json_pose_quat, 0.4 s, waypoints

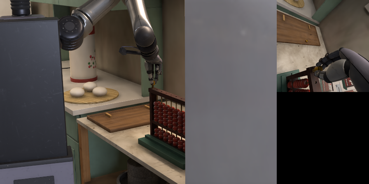R 6 -445 241, 0 0 -100, 82 -57 0, 7, tips 11 29 104, 20 48 105, 5 50 105, -9 36 47. Base. Camera -1583 -54 628, 95 -20 -25, -21 -98 -3
{"arm": {"position": [0.006, -0.445, 0.241], "rotation": [0.000, 0.886, 0.465, -0.003], "gripper": 0.007, "thumb": [0.011, 0.029, 0.104], "index": [0.020, 0.048, 0.105], "middle": [0.005, 0.050, 0.105], "ring": [-0.009, 0.036, 0.047]}, "base": [0.000, 0.000, 0.000]}

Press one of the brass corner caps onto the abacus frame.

{"arm": {"position": [0.006, -0.445, 0.239], "gripper": 0.000, "thumb": [0.012, 0.043, 0.100], "index": [0.018, 0.040, 0.102], "middle": [0.005, 0.043, 0.102]}}
